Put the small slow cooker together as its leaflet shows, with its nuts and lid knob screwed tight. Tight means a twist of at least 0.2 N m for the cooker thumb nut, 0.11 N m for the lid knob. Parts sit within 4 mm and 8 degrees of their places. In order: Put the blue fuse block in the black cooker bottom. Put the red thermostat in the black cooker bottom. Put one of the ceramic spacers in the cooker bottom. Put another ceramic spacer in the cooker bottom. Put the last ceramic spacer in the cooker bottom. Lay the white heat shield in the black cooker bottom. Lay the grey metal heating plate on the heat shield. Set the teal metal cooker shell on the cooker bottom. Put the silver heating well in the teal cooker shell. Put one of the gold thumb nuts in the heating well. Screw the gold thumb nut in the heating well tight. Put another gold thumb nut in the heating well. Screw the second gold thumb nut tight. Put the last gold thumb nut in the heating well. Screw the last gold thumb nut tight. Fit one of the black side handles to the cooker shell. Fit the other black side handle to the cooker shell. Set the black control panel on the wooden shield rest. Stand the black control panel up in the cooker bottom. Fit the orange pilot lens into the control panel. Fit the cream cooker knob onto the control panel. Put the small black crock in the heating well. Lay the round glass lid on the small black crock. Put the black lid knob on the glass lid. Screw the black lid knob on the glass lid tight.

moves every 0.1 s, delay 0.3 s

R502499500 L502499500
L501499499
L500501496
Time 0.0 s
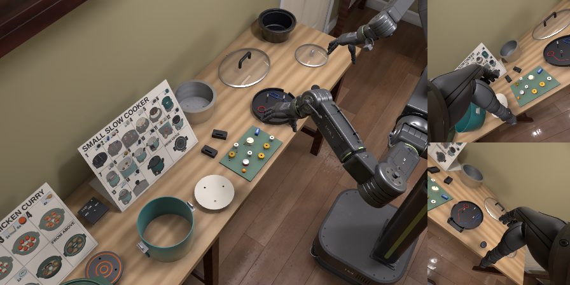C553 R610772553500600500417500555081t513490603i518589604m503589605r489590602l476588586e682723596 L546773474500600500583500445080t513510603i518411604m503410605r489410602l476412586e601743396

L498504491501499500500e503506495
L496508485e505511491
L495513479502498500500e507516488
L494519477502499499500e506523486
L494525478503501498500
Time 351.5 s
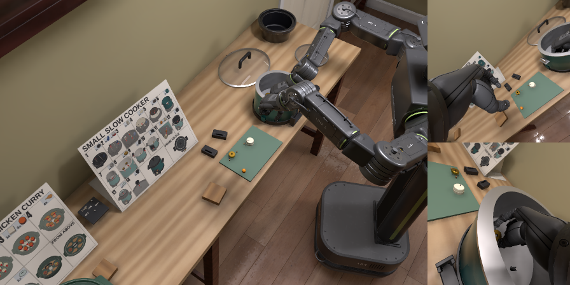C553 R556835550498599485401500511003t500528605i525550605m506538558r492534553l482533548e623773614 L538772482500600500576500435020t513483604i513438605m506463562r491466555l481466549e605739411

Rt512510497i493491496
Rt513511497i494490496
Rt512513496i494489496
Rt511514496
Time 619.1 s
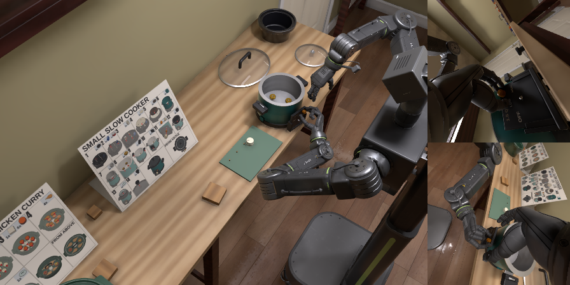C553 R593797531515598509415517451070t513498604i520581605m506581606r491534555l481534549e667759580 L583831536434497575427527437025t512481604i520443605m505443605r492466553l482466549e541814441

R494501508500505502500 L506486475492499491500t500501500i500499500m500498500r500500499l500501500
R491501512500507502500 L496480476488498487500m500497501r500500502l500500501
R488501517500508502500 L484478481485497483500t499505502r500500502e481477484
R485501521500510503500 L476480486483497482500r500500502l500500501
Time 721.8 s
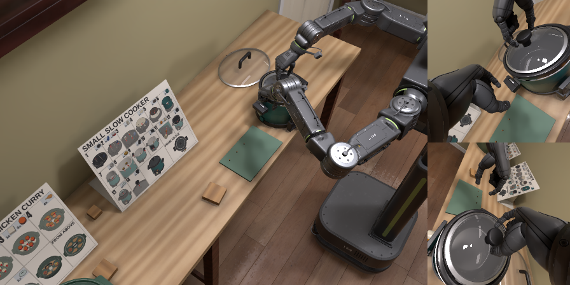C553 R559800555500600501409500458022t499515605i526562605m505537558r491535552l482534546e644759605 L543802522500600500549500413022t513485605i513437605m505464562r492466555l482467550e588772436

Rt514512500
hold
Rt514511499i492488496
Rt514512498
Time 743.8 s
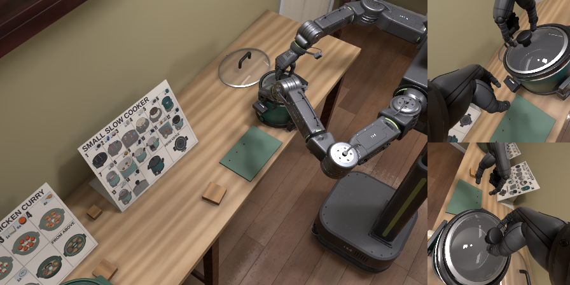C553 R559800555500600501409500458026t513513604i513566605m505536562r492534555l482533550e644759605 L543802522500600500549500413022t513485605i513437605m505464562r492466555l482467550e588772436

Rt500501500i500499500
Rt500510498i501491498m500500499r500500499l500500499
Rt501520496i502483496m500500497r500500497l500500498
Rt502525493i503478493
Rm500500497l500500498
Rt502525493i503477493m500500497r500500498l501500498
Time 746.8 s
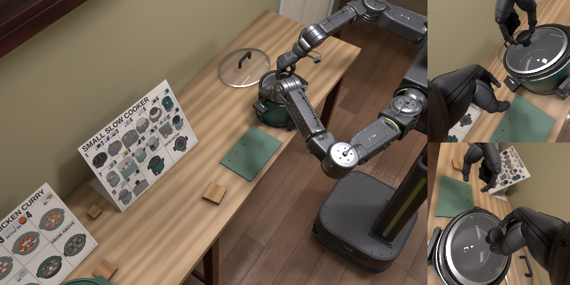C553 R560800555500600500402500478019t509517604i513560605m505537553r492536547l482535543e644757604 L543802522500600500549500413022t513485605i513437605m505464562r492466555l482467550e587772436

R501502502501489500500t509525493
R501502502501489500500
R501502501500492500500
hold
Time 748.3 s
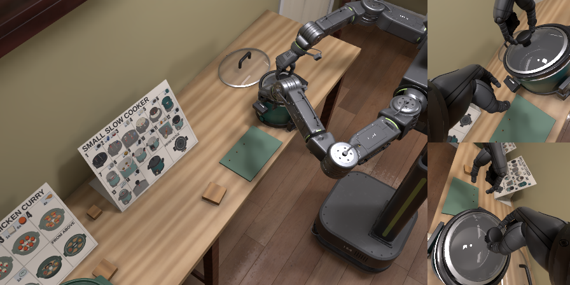C553 R559800555500600501406500465019t514517604i513560605m505537553r492536547l482535543e644759605 L543802522500600500549500413022t513485605i513437605m505464562r492466555l482467550e588772436

Rt503524493i503479494
Rt501512498i501490498
Rt500499500i499500500
Ri500501500
Rt500499500i500501500
Rt501499500i501502500
Rt501497500i500503500
Rt500491500i500509500m500499504r500500502l500499501
R502499500t499490500i500510500m500499506r500500503l500498505
Rt499493500m500499506r500499503l500499503
Rt499497500m500500505r500498505l500499502
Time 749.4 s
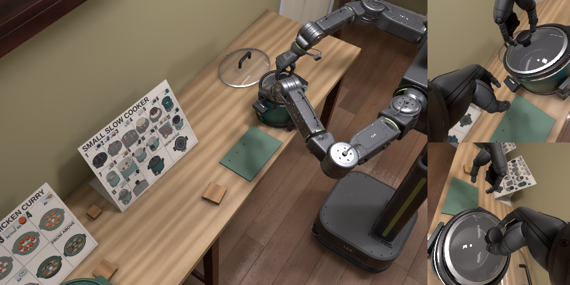C553 R559800555500600501406500465027t514512605i513566605m505537554r492536547l482535543e644759605 L543802522500600500549500413022t513485605i513437605m505464562r492466555l482467550e588772436

Rl501499503
Rm500500502r500499504
Rr500500502
Rm500500501l500500501
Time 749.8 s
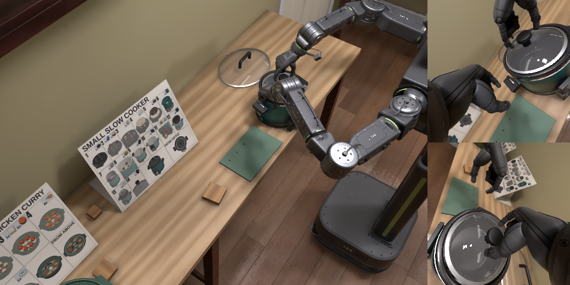C553 R559800555500600501406500465038t513505605i513573605m505536561r492534553l482533547e644759605 L543802522500600500549500413022t513485605i513437605m505464562r492466555l482467550e588772436

R502494500r500500501l500500501 L502493500
R502485500 L502484500
R506473498 L506472497
R512462493 L512462493
R520456488 L519457487
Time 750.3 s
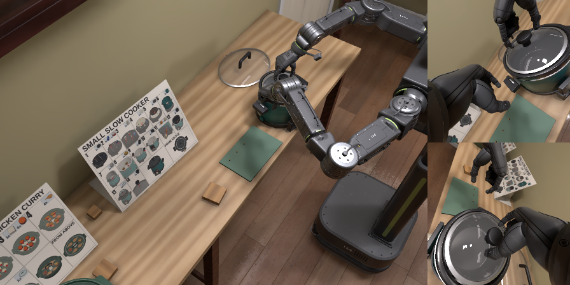C553 R559799555500600501406500465038t513504605i513573605m505536562r492534555l482532549e644758605 L543801522500600500549500413022t513485605i513437605m505464562r492466555l482467550e587772436

R527455482 L526458483
R527461482e508475499 L526464482
R523469485 L523471485
R516480490 L516481490
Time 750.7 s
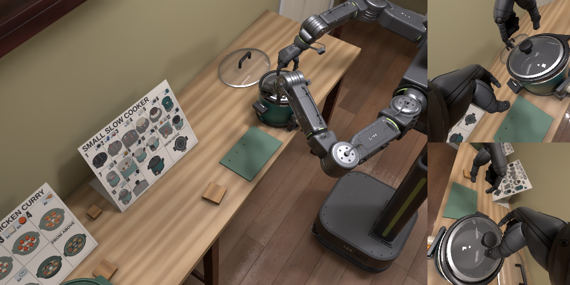C553 R563788553500600501406500465038t513505605i513573605m505536562r492534555l482532550e646752605 L546790520500600501549500413022t513485605i513437605m505464562r492466555l482467550e589770435

R509489495 L509489495
hold
hold
hold
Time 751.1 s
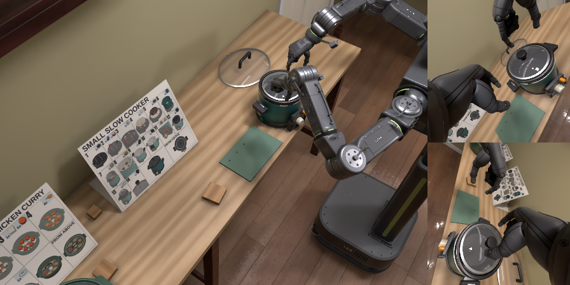C553 R569779548500600501406500465038t513505605i513573605m505536562r492534555l482532550e648746605 L553782515500600501549501413022t513485605i513437605m505464562r492466555l482467550e591769432

hold
hold
hold
hold
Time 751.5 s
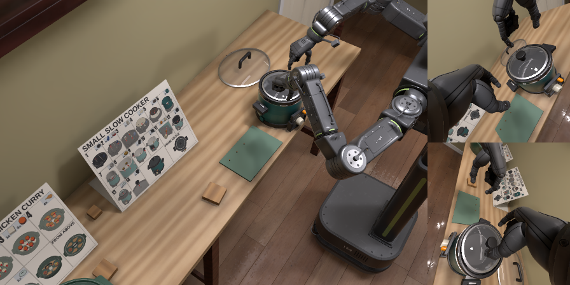C553 R569778548500600501406500465038t513505605i513573605m505536562r492534555l482532550e648746605 L553781515500600500549500413022t513485605i513437605m505464562r492466555l482467550e591768432

hold
R502499500
hold
hold
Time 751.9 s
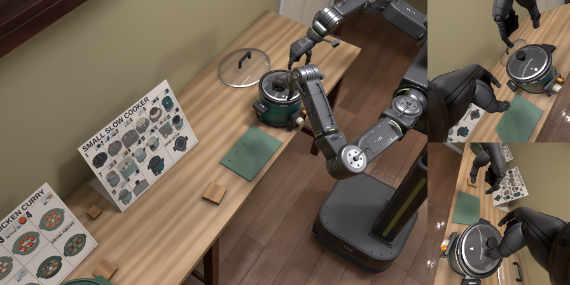C553 R570778548500600501406500465038t513505605i513573605m505536562r492534555l482532550e648746605 L553781515500600500549500413022t513485605i513437605m505464562r492466555l482467550e591768432

hold
hold
hold
hold
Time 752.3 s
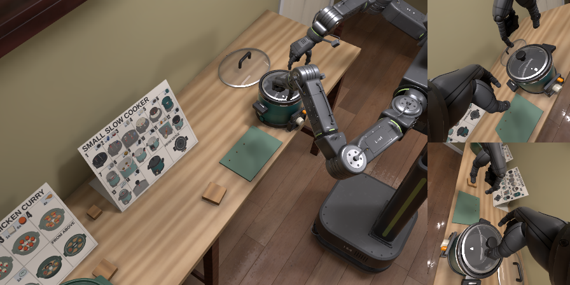C553 R570778548500600501406500465038t513505605i513573605m505536562r492534555l482532550e648746605 L553781515500600500549500413022t513485605i513437605m505464562r492466555l482467550e591768432

done
